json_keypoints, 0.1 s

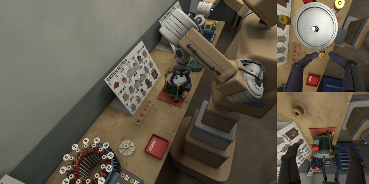R 310 -117 182, 5 54 -84, -100 9 0, 126, tips 0 -75 146, 0 74 147. L 278 108 170, 0 0 -100, -95 -32 0, 28, tips 0 24 146, 0 -20 146. Base. Camera 124 745 862, 37 -54 -76, -87 -48 -9
{"right": {"points": [304.3, -181.8, 282.3, 382.9, -123.4, 181.5, 237.4, -110.1, 181.8], "thumb": [0.0, -74.8, 145.8], "index": [0.0, 74.1, 146.7]}, "left": {"points": [277.8, 108.5, 289.7, 255.6, 100.7, 169.7, 300.8, 115.7, 169.8], "thumb": [0.0, 23.9, 146.4], "index": [0.0, -20.2, 146.3]}, "base": [0.0, 0.0, 0.000]}

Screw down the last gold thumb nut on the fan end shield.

{"right": {"points": [306.2, -181.5, 281.6, 384.2, -123.1, 180.7, 239.3, -109.8, 181.2], "thumb": [0.0, -74.7, 145.8], "index": [0.0, 73.6, 146.8]}, "left": {"points": [279.7, 108.6, 289.2, 258.5, 101.1, 169.2, 301.4, 115.2, 169.2], "thumb": [0.0, 20.9, 145.4], "index": [0.0, -19.8, 146.7]}, "base": [0.1, 0.0, 0.000]}
